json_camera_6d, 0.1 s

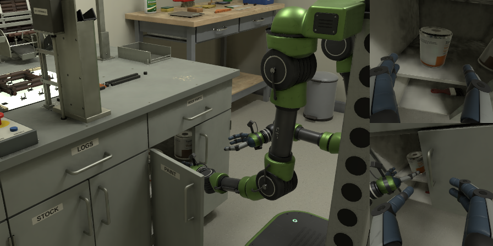R 199 94 1835, -89 21 41, 32 -35 88, 71, tips 0 -45 145, 12 44 147, -12 44 147. L -44 202 1804, -81 -1 59, 56 -31 77, 126, tips 0 74 146, 12 -73 147, -12 -73 147. Camera 1310, 0 -93 -38
{"right": {"position": [0.199, 0.094, 1.835], "rotation": [-0.327, -0.912, -0.247, 0.322, -0.353, 0.879], "gripper": 0.071, "thumb": [0.000, -0.045, 0.145], "index": [0.012, 0.044, 0.147], "middle": [-0.012, 0.044, 0.147]}, "left": {"position": [-0.044, 0.202, 1.804], "rotation": [-0.178, -0.950, -0.257, 0.559, -0.312, 0.768], "gripper": 0.126, "thumb": [0.000, 0.074, 0.146], "index": [0.012, -0.073, 0.147], "middle": [-0.012, -0.073, 0.147]}}

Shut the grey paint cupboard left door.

{"right": {"position": [0.198, 0.094, 1.835], "rotation": [-0.328, -0.912, -0.247, 0.322, -0.354, 0.878], "gripper": 0.071, "thumb": [0.000, -0.045, 0.145], "index": [0.012, 0.043, 0.147], "middle": [-0.012, 0.044, 0.147]}, "left": {"position": [0.002, 0.204, 1.756], "rotation": [-0.212, -0.949, -0.236, 0.566, -0.315, 0.762], "gripper": 0.126, "thumb": [0.000, 0.074, 0.145], "index": [0.012, -0.073, 0.147], "middle": [-0.012, -0.073, 0.147]}}
